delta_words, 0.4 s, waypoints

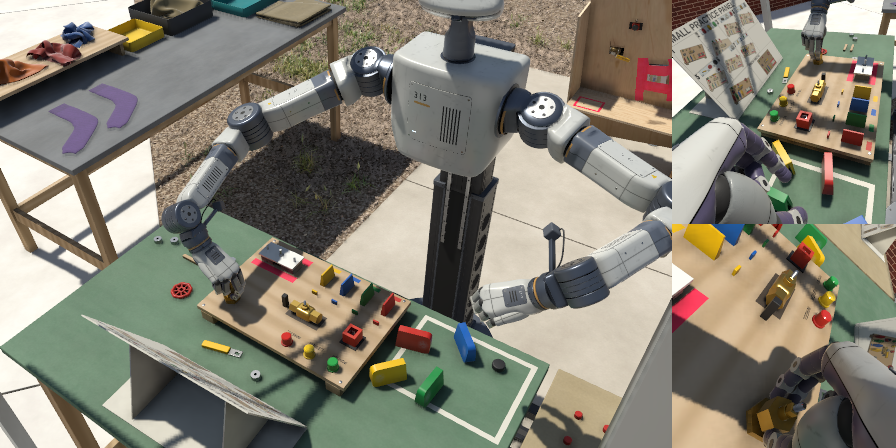R -293 1096 1035, -2 100 1, 81 2 -58, 22, tips 14 29 124, 24 66 125, 6 65 125, -10 40 64, -21 40 57. L 277 914 810, -5 87 49, 99 0 10, 14, tips 15 -26 125, 15 -67 126, 7 -43 74, -10 -40 66, -21 -39 59. Base. Camera 2013, -2 65 76, 100 3 0

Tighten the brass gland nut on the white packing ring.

R away 1 tipnear 1 cw 43 close 16t503514496i499492498m500494498r500500496l500500497 L up 1 away 1 tipaway 0 close 1t500500500i500500500m499500500r500500500l500500500 B500500500
